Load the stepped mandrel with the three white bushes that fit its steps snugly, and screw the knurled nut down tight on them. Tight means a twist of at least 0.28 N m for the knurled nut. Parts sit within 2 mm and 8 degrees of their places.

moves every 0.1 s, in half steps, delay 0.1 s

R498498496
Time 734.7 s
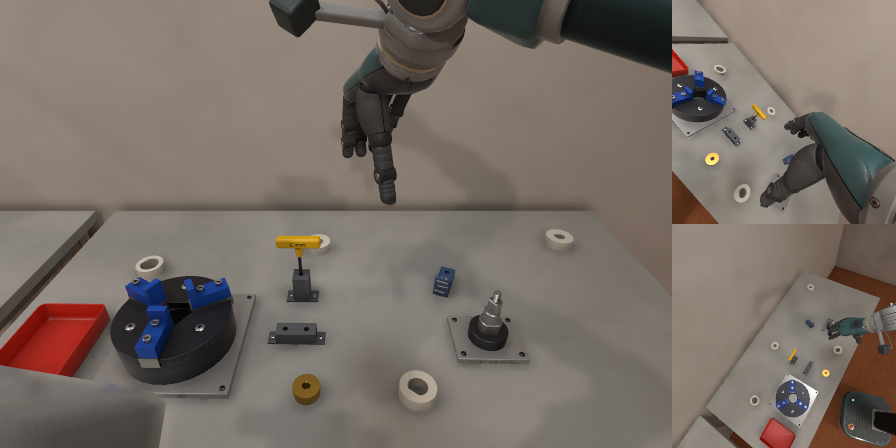C533 R509549360500600500474500597096t515488623i521606624m504606625r487607622l472604602e574520281

B503500505
B509500518
R497500501 B519501536
B527502552
B534503563
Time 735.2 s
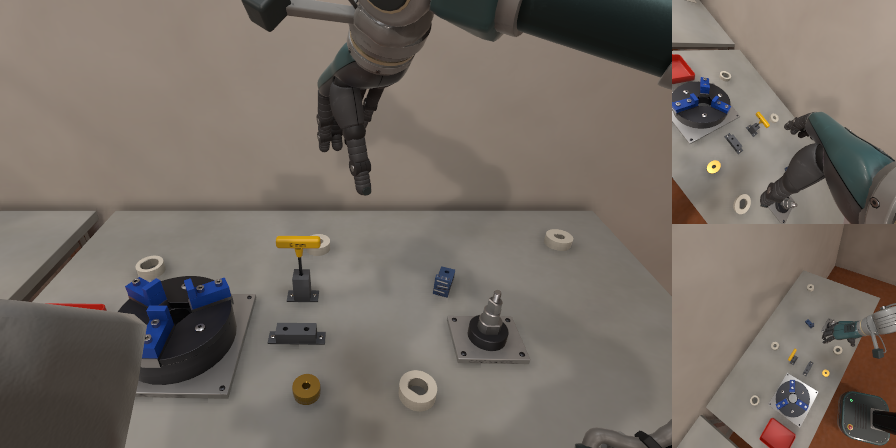C533 R496549368500600500465500594096t515488623i521606624m504606625r487607622l472604602e567520296

B536503569
B536503568
B532502562
B526502550
B518501535
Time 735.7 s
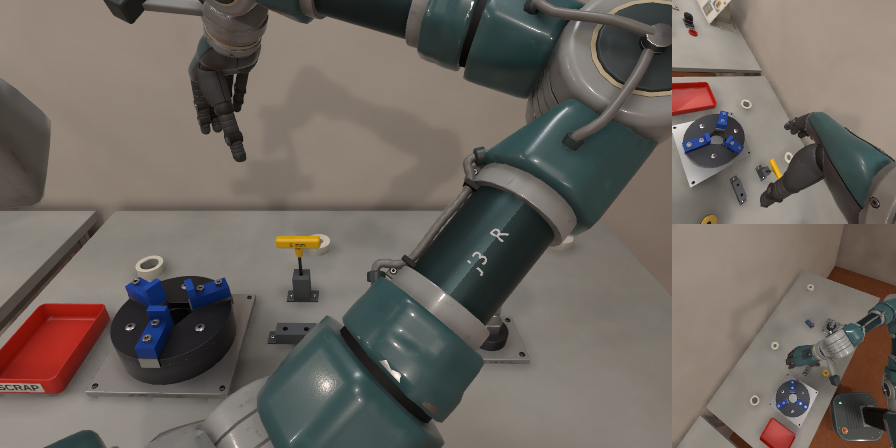C533 R457550387500600500445500583096t515488623i521606624m504606625r487607622l472604602e544520332

B508501516
hold
hold
hold
hold
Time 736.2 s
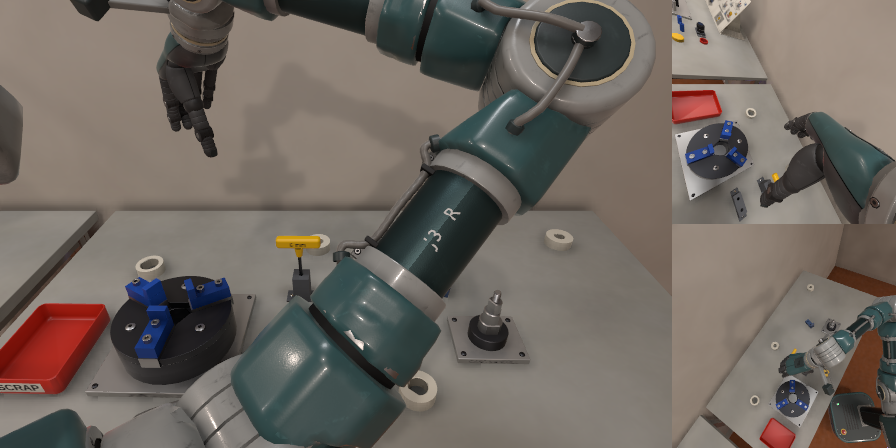C533 R453549387500600500443500582096t515488623i521606624m504606625r487607622l472604602e541520335

hold
hold
hold
hold
hold
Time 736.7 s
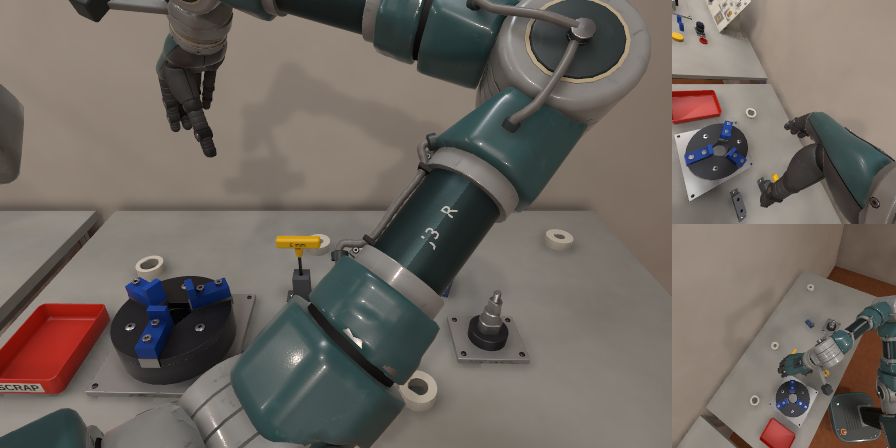C533 R452549388500600500443500582096t515488623i521606624m504606625r487607622l472604602e540520336

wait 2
Ri501500500r500495501
Rm501500500r500472499l501485506
Ri502500500m502500500r501440477l505454502
Rr502440452l507436478
Rr504464447l506451454
Rl504479458
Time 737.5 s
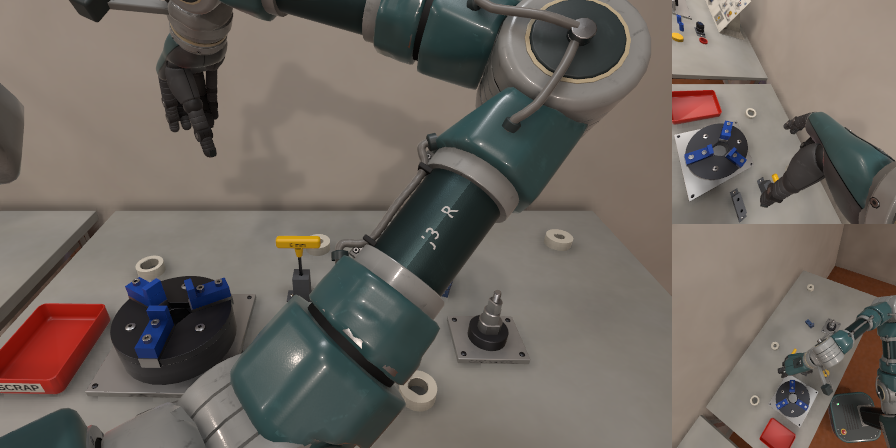C533 R452549388500600500443500582096t515488623i523605624m506606625r490542589l477547596e540520336

Rl501499479
Rr500501497l500501493
Rr500500499l500501497
R503498499499502502500
R509498508500504504500l501500498
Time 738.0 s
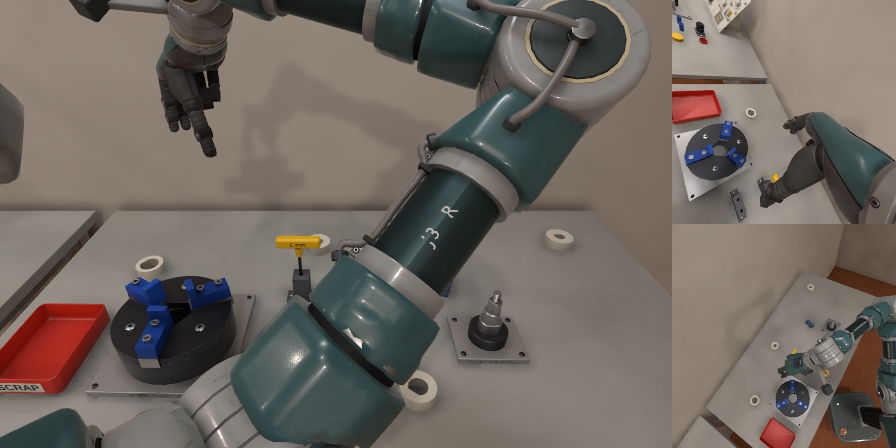C533 R452549388500600500443500582096t515488623i523606624m506606625r490540566l478539561e541520336

R520498517500508507500l501500499
R528498527500512512500
R537498535499514516500
R544502542497518519500e532546502
R550508548496520521500e534554503
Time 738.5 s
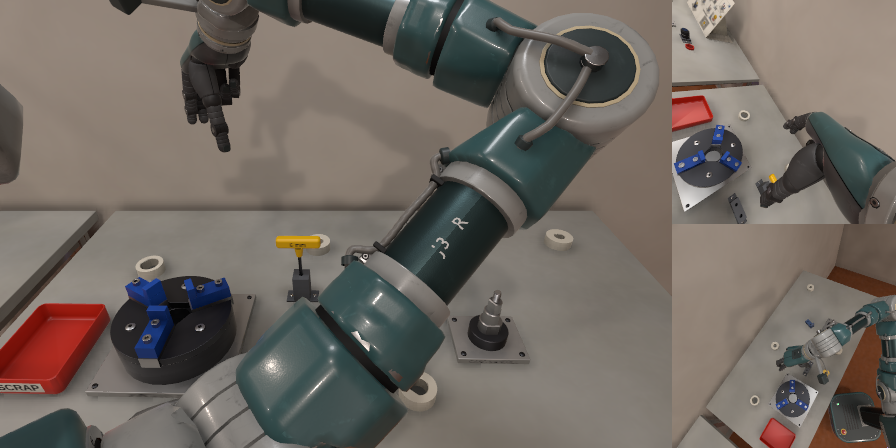C533 R459549395490599499451496587096t515488623i523606624m506606625r490540566l479539560e546529337

R553516555497522524500e533564507
R554526561493524526500e533578512
R553538565492524528500e528588516
R547550568489524528500e520594520
R537562569489524528500e512602526
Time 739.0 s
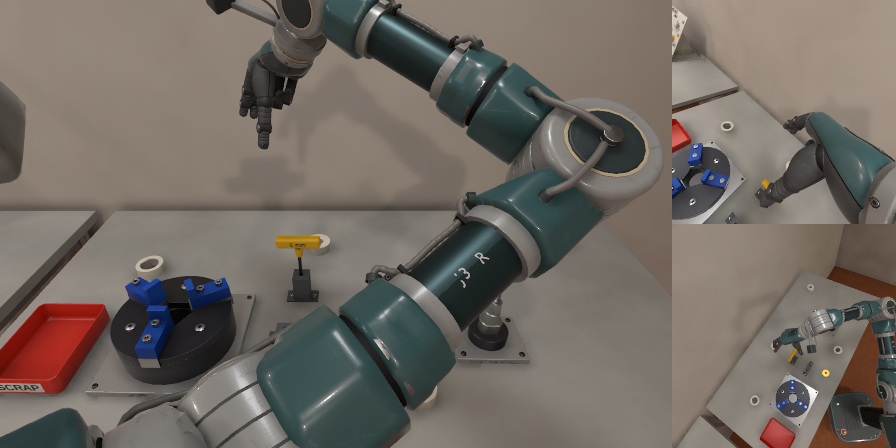C533 R472556412466594498471492596096t515488623i523606624m506606625r490540566l479539560e554548340

R523574567486522529500e501604532
R503586566484518528500e487604539
R476594563484516525500e473606547
R451598559483512522500e455604552
R422596552483508520500e442590553
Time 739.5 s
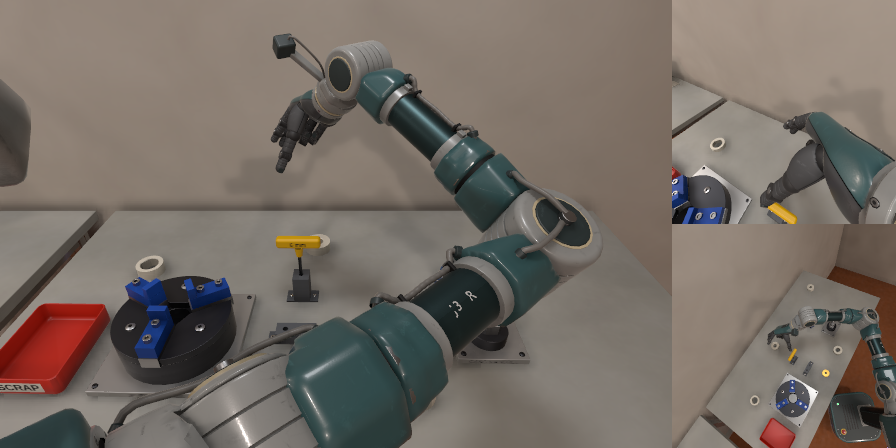C533 R473578429443582493489501599096t515488623i523606624m506606625r490540566l479539560e549576350

R396592543483504515500e426580557
R380580535486500510500e413568558
R376558530492498502500e407546557
R392528528501498491500e409518553
R410502525505498484500e411496550
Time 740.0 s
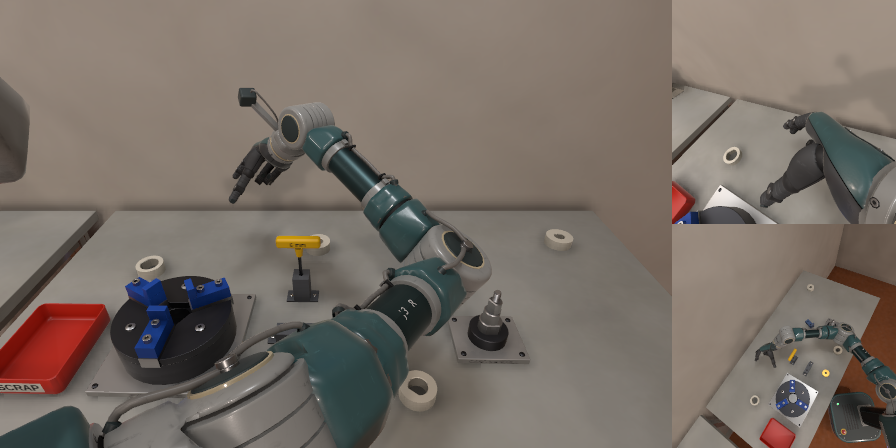C533 R447597439435574483489513599096t515488623i523606624m506606625r490540566l479539560e531590363

R418492521504500479500e411482545
R411500512498502473500e403470544
R399516502492506469500e389468540
R393528489486512467500e381466533
R400530478485516464500e384464521
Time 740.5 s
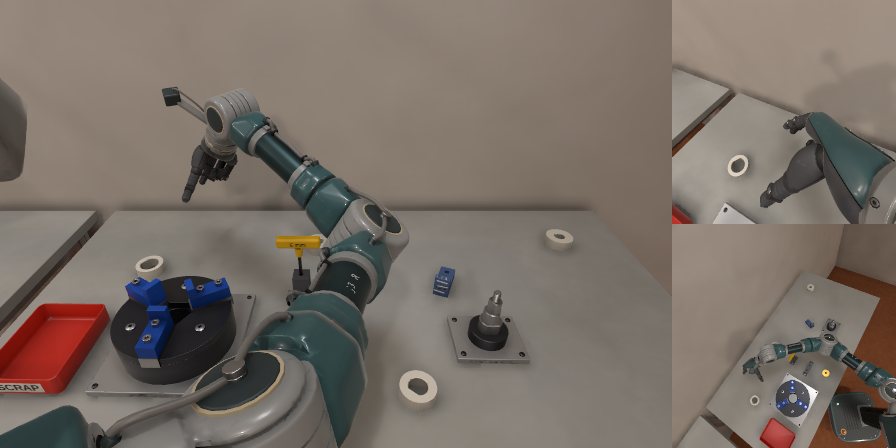C533 R424599445451586482493516598096t515488623i523606624m506606625r490540566l479539560e506585375

R415520474489520465500e390460513
R429506474497522465500e395458504
R442492475503522466500e400452500
R452480479506522468500e407452493
R460472481510522473500e418456488
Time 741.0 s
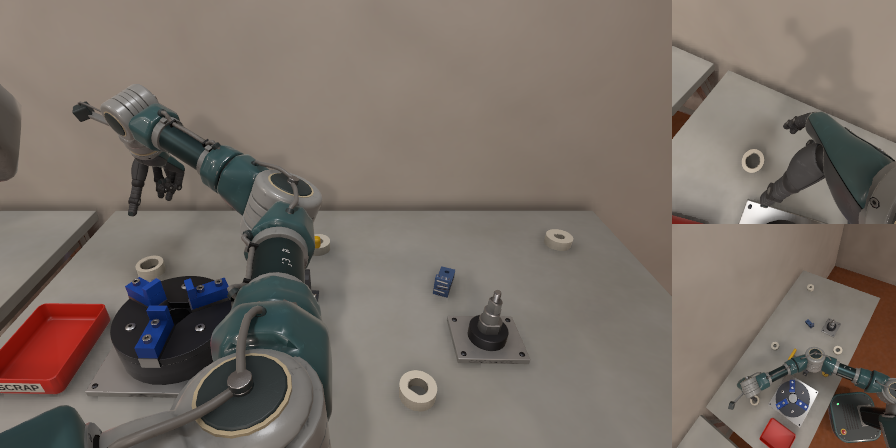C533 R402603439479596482519522596096t515488623i523606624m506606625r490540566l479539560e473571378

R469466482513520475500e429458485
R476464485514518478500e440460483
R483466486514516483500
R486468489513514487500
R489472491511510490500
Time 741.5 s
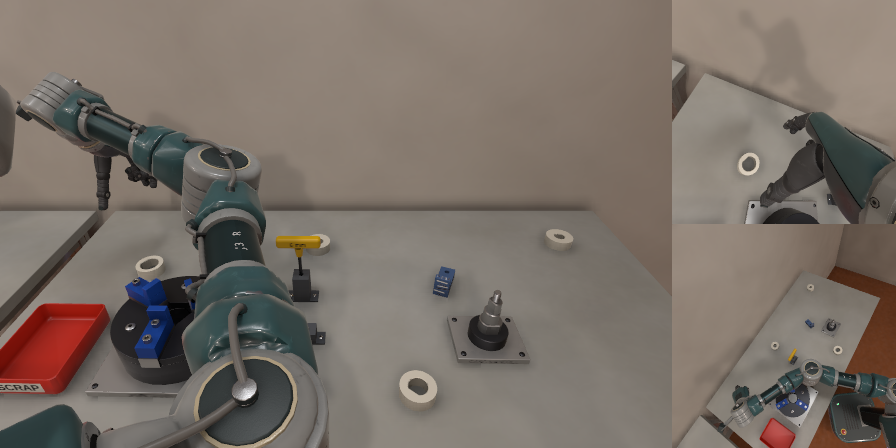C533 R395595436496600495538506592096t515488623i523606624m506606625r490540566l479539560e459562374

R494480494507508493500
R497488493
hold
hold
hold
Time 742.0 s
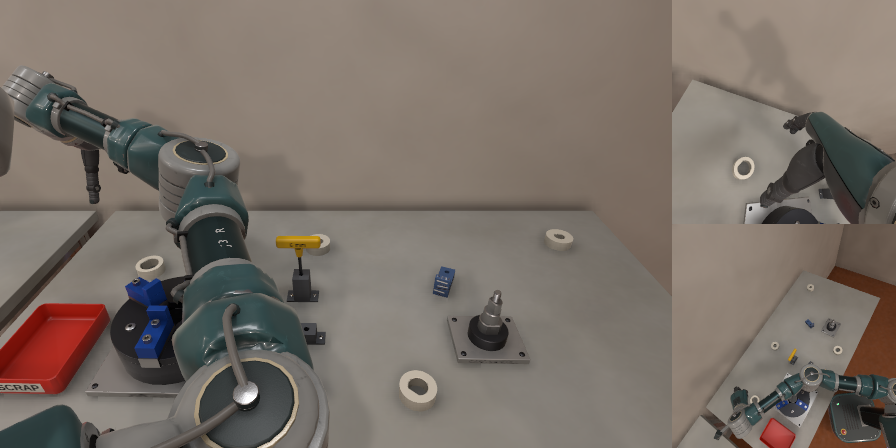C533 R394592436500600499542501591096t515488623i523606624m506606625r490540566l479539560e456560373

hold
hold
R500498493
hold
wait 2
R500514496501500498500t500503501i500495501m500497500
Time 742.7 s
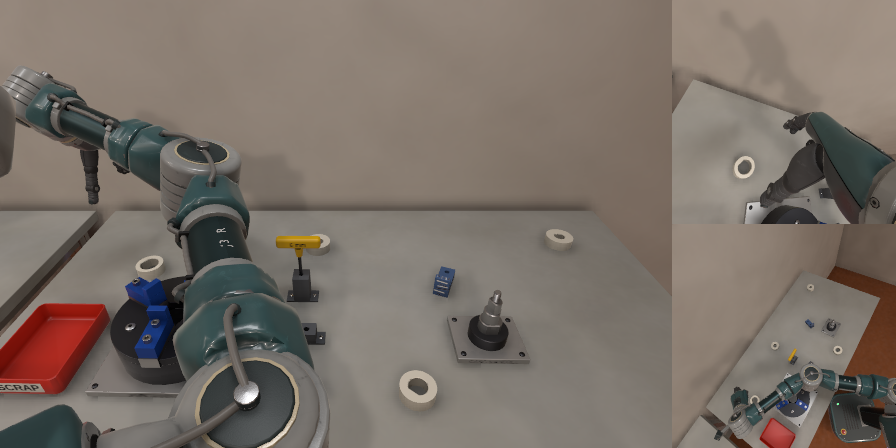C533 R394592435500600499542501591096t515488623i523606624m506606625r490540566l479539560e456561373

R500532496503500499500t500505501m500498500
R500552496t500519504i500488503m500490501r500501498l500501498
R499564497t500502500i501500500m500497500r500501500l500500499e504530505
R499576497t500498500l501500500e505532503
R498582496r500500501l500500501
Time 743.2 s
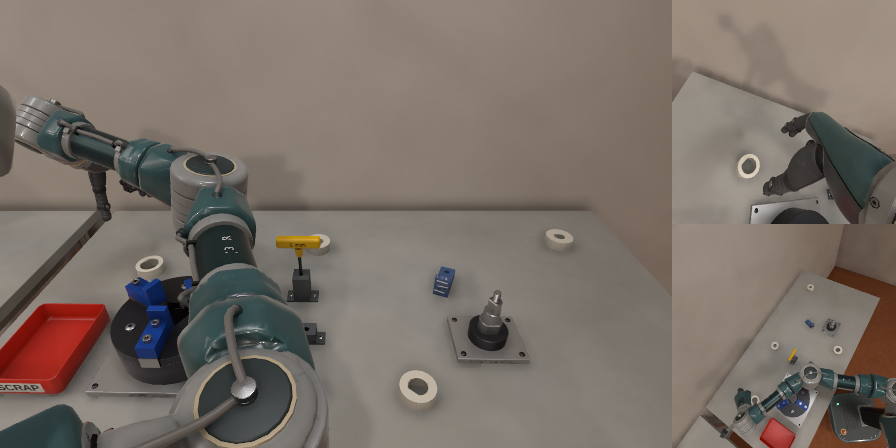C533 R394606435500600501542499591089t515496625i524599626m506600626r490541566l479539559e459567375

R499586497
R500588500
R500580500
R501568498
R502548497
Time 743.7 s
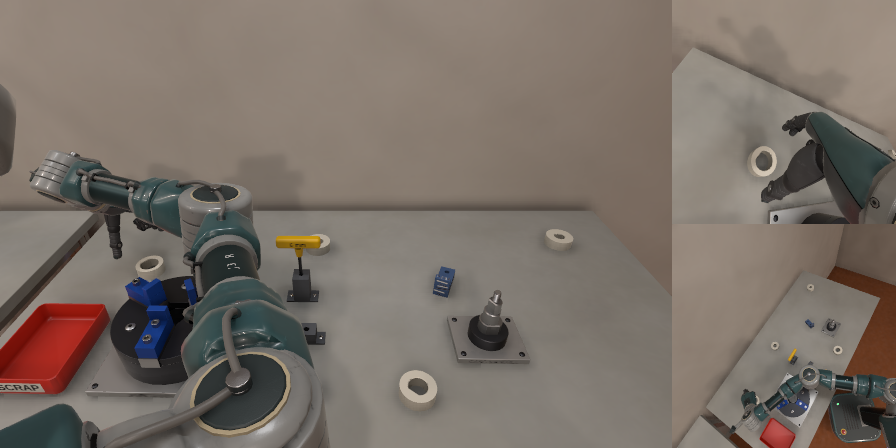C533 R394627436500600500542500591094t515492624i524601625m506601625r490541566l478539560e459578374

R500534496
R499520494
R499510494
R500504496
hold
